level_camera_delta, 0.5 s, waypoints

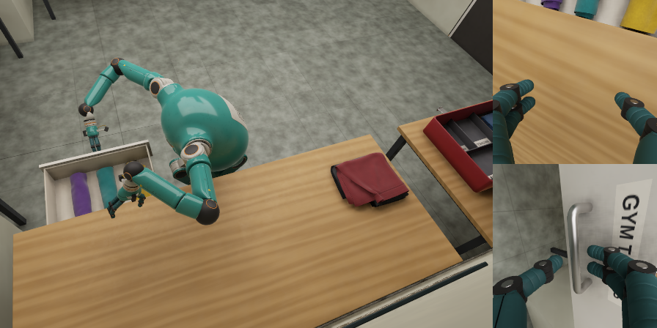R -674 1436 976, 27 65 -71, 23 -76 -61, 29, tips 0 -24 145, 12 23 146, -12 23 146. L -390 1204 552, -29 94 -20, 77 35 53, 99, tips 0 59 146, 12 -58 147, -12 -58 147. Base. Camera 2130, 7 83 55, 100 -8 0

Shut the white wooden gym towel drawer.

R506511486500500500501t500500500i500500500 L500500500500500500501t500500500i500500500m500500500 B500500500
